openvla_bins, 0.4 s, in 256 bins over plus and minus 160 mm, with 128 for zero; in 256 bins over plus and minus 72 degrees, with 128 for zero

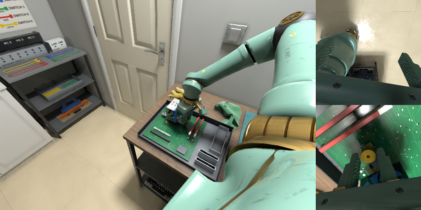R 139 71 658, 0 73 68, -79 42 -45, 29. L -488 475 2, -1 73 68, -69 -50 53, 110. Base. Head -43 43. Camera 567, 0 -73 -68

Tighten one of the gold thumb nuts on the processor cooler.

128 128 128 128 128 128 1 128 128 128 128 128 128 255 128 128 128 128 128
